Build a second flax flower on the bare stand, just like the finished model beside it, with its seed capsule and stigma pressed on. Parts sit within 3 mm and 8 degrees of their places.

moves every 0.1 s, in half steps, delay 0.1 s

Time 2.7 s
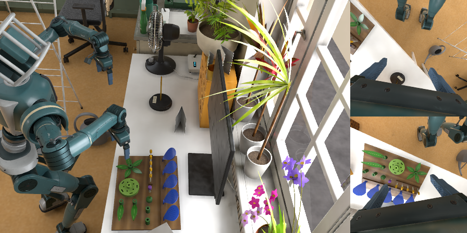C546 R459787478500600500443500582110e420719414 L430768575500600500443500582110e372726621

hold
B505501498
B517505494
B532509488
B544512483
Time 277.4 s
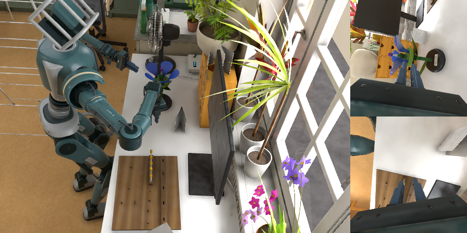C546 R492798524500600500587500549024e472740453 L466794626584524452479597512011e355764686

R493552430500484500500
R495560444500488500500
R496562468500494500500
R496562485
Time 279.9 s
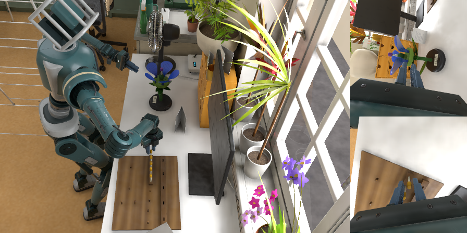C546 R490829508500600500579500561024e463742447 L466794626585524452479597512011e355764686

hold
hold
R500500500500500500494
hold
hold
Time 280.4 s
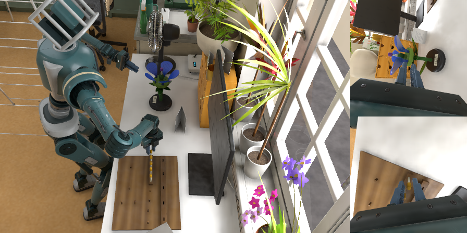C546 R490830508500600500579500561019e463743447 L466794626585524452479597512011e355764686

R500500500500500500494
hold
R500500500500500500496
hold
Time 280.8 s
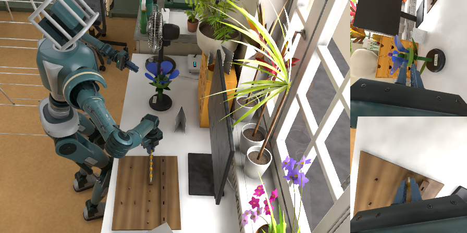C546 R490830508500600500579500561011e463743447 L466794626585524452479597512011e355764686

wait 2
R500500500500500500497
R500500500500500500497
R500500500500500500497
R500500500500500500497
R500498500500500500497
R500494500
R501492502
R500490500
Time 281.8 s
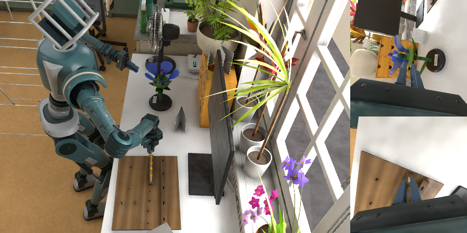C546 R490829508500600500579500561011e463742447 L466794626585524452479597512011e355764686

R500490500
R500488500
R501486502
R500486500
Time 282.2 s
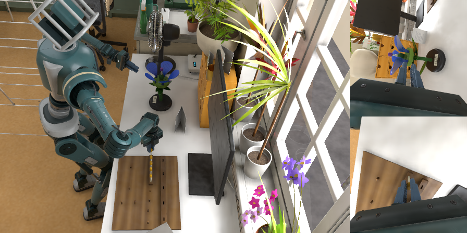C546 R490826508500600500579500561011e462742446 L466794626585524452479597512011e355764686

R500486500
R500486500
R500482500
R502472499
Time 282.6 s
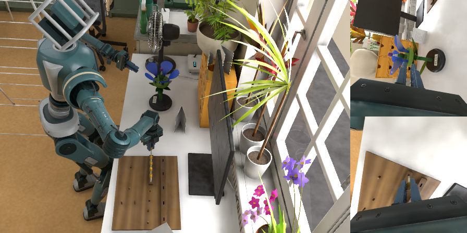C546 R490823508500600500579500561011e461741446 L466794626585524452479597512011e355764686

R503460508
R506452521500496500500
R508450537500490500500
R508448551500486500500
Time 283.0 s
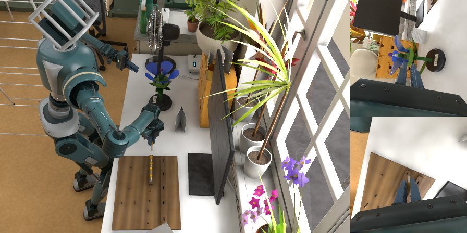C546 R491814511500600500578500563011e461740445 L466794626585524452479597512011e355764686

R509446563500482500500e552502536
R510446570498482501500
R511444579500480500500
R513448580500480500500e567494563
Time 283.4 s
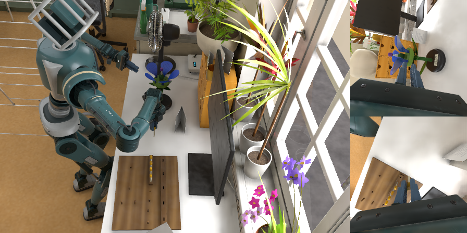C546 R493802525500600500569500573011e471741453 L466794626585524452479597512011e355764686

R511448579500480500500
R510446577500478500500
R505444576500476500500
R498444574500476500500
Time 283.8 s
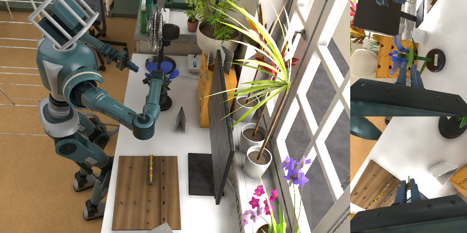C546 R496790543500600500556500583011e485739467 L466794626585524452479597512011e355764686

R495444576500476500500
R493446575500474500500
R495446574500474500500e528470574
R493442575500474500500
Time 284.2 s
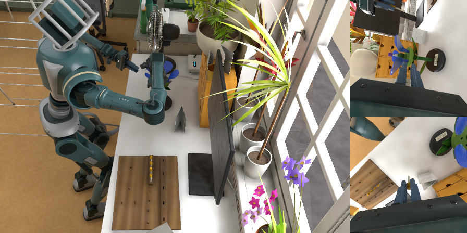C546 R495778559500600499539501592011e494735484 L466794626585524452479597512011e355764686

R496442575500476500500
R497448577502476499500
R497460582502478499500
R494472592500484500500
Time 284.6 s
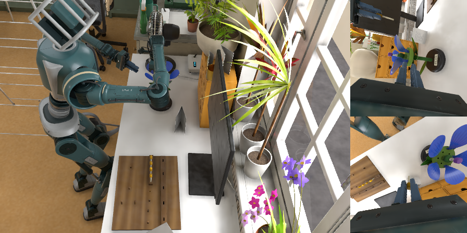C546 R494766576500600499521501598011e498728502 L466794626585524452479597512011e355764686

R496482598500488500500
R499490596503492500500
R502498596503494500500
R502504593502494499500
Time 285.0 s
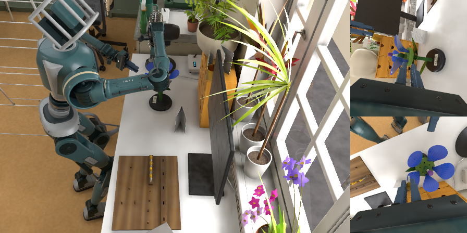C546 R494762597499600500512500599011e498725523 L466794626585524452479597512011e355764686

R501522582502494499500
R503548560502496499500
R504566535
R502568513
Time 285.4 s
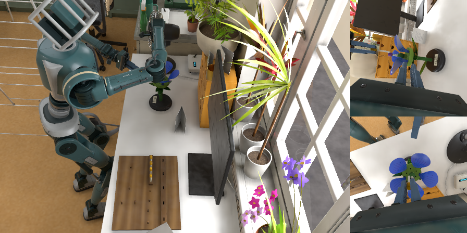C546 R494769613499600500508500600011e494726539 L466794626585524452479597512011e355764686

R500560503
R498548501
R500534500
R499522498
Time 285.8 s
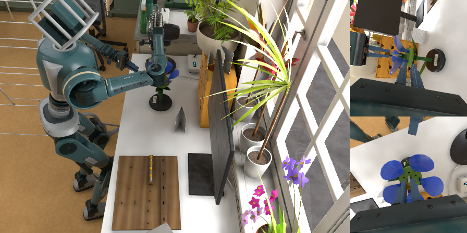C546 R494780614500600500509500600011e494733540 L466794626585524452479597512011e355764686

R499512498
hold
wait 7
R498502501
R500506503
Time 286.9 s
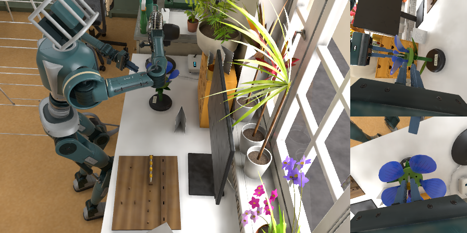C546 R494783614500600500509500600011e495735540 L466794626585524452479597512011e355764686

R498510504
R498510501
R500510500
R500510500
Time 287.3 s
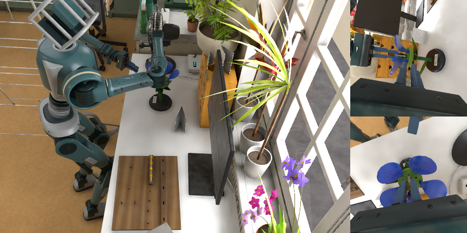C546 R493785615500600500509500600011e494735540 L466794626585524452479597512011e355764686

R500508500
R498508501
R498506501
R498506501
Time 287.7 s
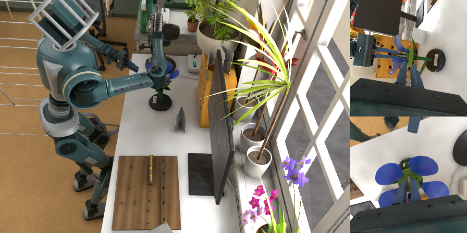C546 R494787615500600500509500600011e494736540 L466794626585524452479597512011e355764686

hold
R500504500
R500504500
hold
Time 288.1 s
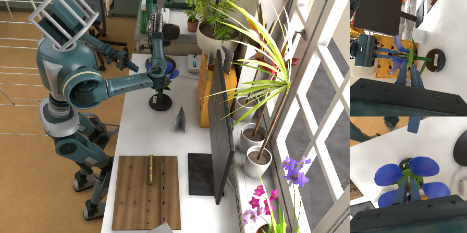C546 R493788615500600500509500600011e494737540 L466794626585524452479597512011e355764686

hold
R500502500
R500504500
R502504499
R502506499
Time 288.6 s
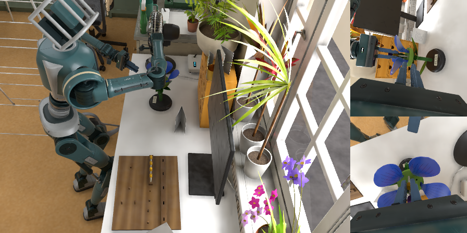C546 R493789615500600500509500600011e494737540 L466794626585524452479597512011e355764686

R500506500
R500506500
R500506500
R500506500
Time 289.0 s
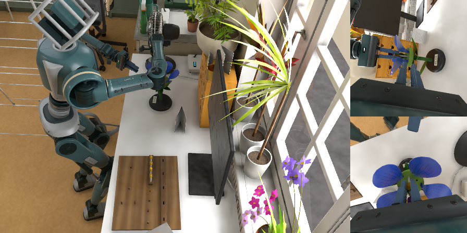C546 R493790615500600500509500600011e494738540 L466794626585524452479597512011e355764686

R500506500
R500508500
R500508500
R500508500
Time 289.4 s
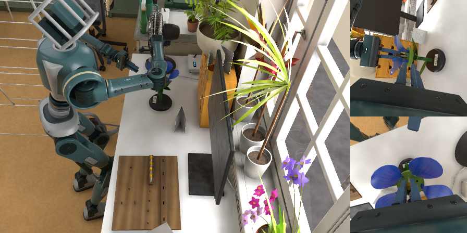C546 R493791615500600500509500600011e494739540 L466794626585524452479597512011e355764686

R500500500
hold
hold
hold
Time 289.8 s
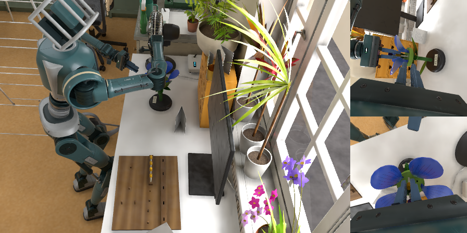C546 R493791615500600500509500600011e494739540 L466794626585524452479597512011e355764686

hold
hold
R500500500500500500511
hold
hold
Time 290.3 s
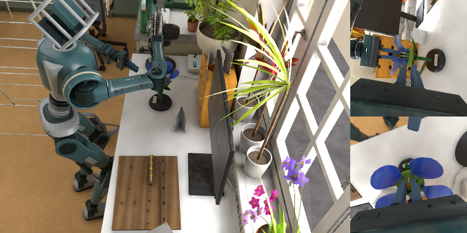C546 R493791615500600500509500600018e494739540 L466794626585524452479597512011e355764686

hold
hold
hold
hold
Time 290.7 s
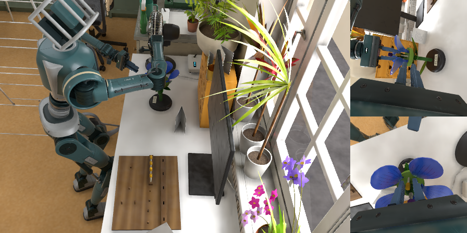C546 R493791615500600500509500600022e494739540 L466794626585524452479597512011e355764686

hold
R500494500
R500488500
R502476499
R502464499
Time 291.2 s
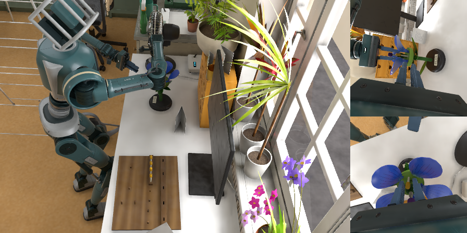C546 R493790615500600500509500600022e494738540 L466794626585524452479597512011e355764686

R500450500
R499440498
R499432486500498500500
R502432469500496500500
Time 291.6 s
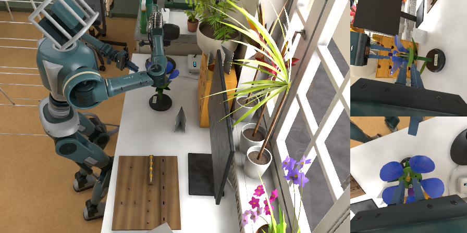C546 R493780614500600500509500600022e494733540 L466794626585524452479597512011e355764686

R507456440500492500500
R509488416498490501500
R510506403498488501500
R509512401500488500500
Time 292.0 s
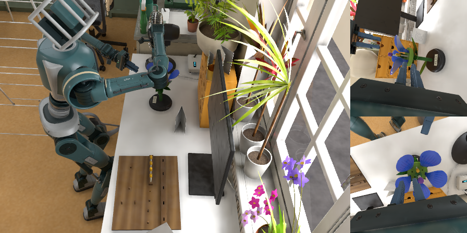C546 R495770602500600500503500600022e497729529 L466794626584524452479597512011e355764686

R508512404500488500500
R509510406498488501500
R507516405498488501500
R502522406498488501500
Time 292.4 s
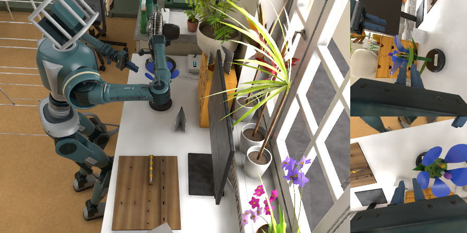C546 R497772581500600500494500600022e499732507 L466794626584524452479597512011e355764686

R497532410498488501500
R494538412498488501500
R494540415498488501500
R493538418499488498500
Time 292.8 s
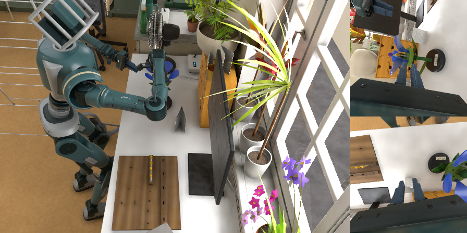C546 R496779561500600500485500599022e495736487 L466794626584524452479597512011e355764686

R493538418500488500500
R494540412498488501500
R494540412498488501500
R494538412500488500500
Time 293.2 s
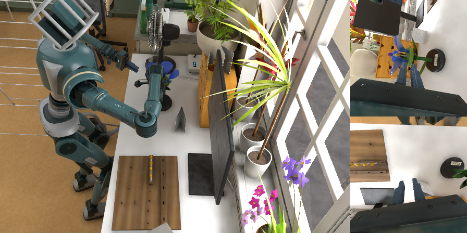C546 R495787543500600500476500597022e486740468 L466794626584524452479597512011e355764686

R494534415500488500500
R494532415500488500500
R494532415500488500500
R493534413500488500500
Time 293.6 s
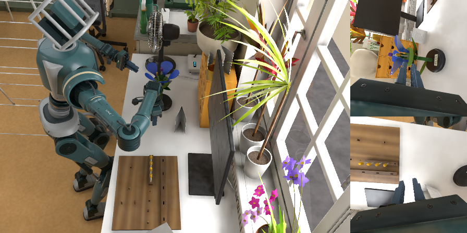C546 R493795526500600500468500595022e470740452 L466794626584524452479597512011e355764686

R494536415498488501500
R495536419499488498500
R497548435500490500500
R498560451500494500500e469498488
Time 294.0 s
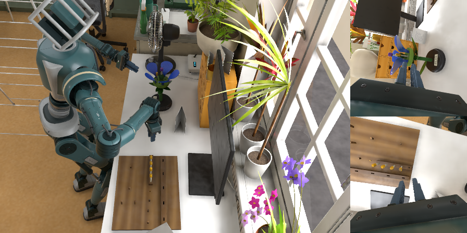C546 R492803505500600500458500591022e453736441 L466794626584524452479597512011e355764686

R500564473
R498562491
R499552498
R499542498500498500500
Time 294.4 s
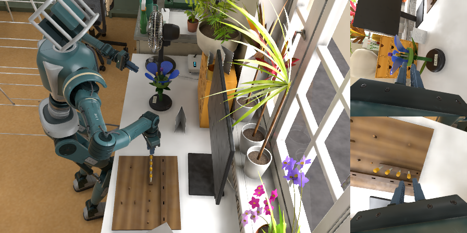C546 R492817498500600500456500590022e450736440 L466794626585524452479597512011e355765687

R499526498
R500514500
hold
hold
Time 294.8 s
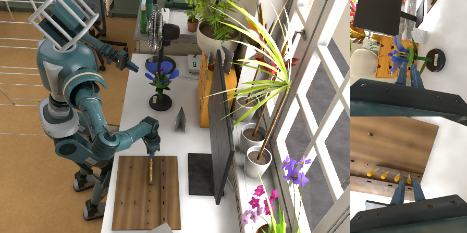C546 R491823498500600500455500589022e452737441 L466794626585524452479597512011e355765687

hold
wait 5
R501502502
R501506502
R498514501
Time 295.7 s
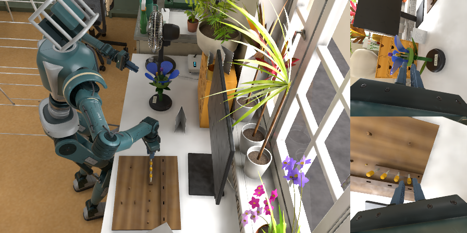C546 R491824498500600500455500589022e453737441 L466794626585524452479597512011e355765687

R498520501
R498520501
R498518501
R498514501
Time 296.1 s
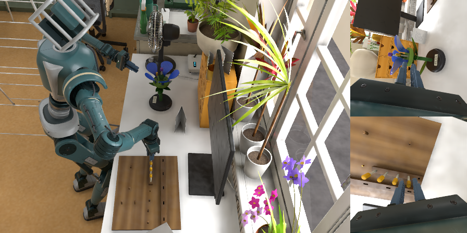C546 R491828498500600500455500589022e454738442 L466794626585524452479597512011e355765687

R500508500
R500504500
hold
hold
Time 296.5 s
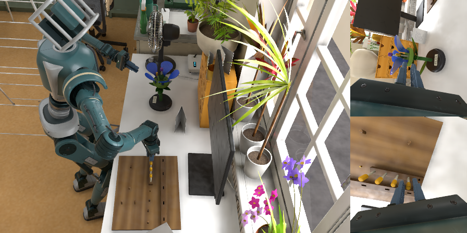C546 R491829499500600500455500589022e455739442 L466794626585524452479597512011e355765687

hold
R500500500500500500494
hold
R500500500500500500494
hold
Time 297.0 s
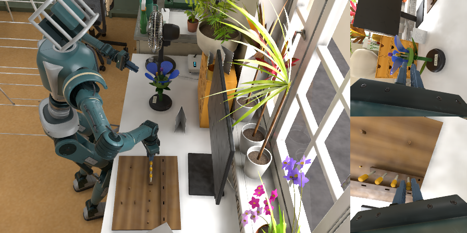C546 R491830499500600500455500589016e455739442 L466794626585524452479597512011e355765687

R500500500500500500496
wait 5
R500498500
R500494500
R500490500
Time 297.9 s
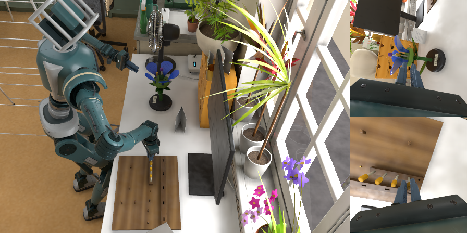C546 R491829498500600500455500589011e455739442 L466794626585524452479597512011e355765687

R500490500
R501488502
R501486502
R501486502
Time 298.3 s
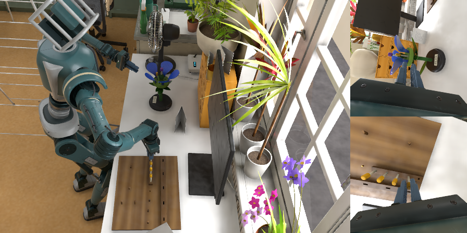C546 R491828498500600500455500589011e454738442 L466794626585524452479597512011e355765687

R500484500
R499484498
R500484500
R500476500
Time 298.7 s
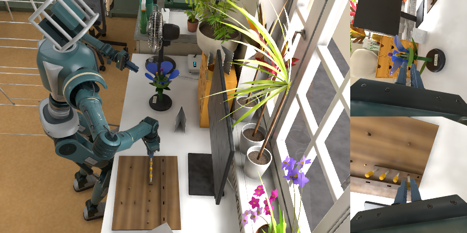C546 R491824499500600500455500589011e453737441 L466794626585524452479597512011e355765687

R498466501
R501456512500498500500
R505448526500494500500
R509446546498490501500
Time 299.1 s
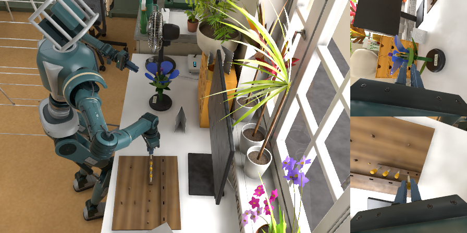C546 R491816500500600500454500589011e451736441 L466794626585524452479597512011e355765687

R511446562498486501500
R512448573500484500500
R513448580500484500500
R517450582500484500500
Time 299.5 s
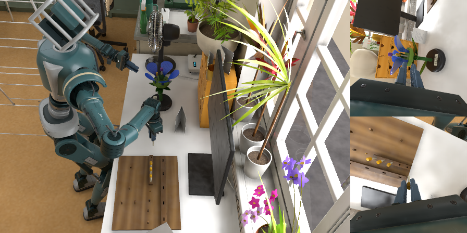C546 R493804512500600500446500584011e460740445 L466794626585524452479597512011e355765687

R519452583500482500500
R516452585500482500500e575504567
R511450589500482500500
R509450583500482500500
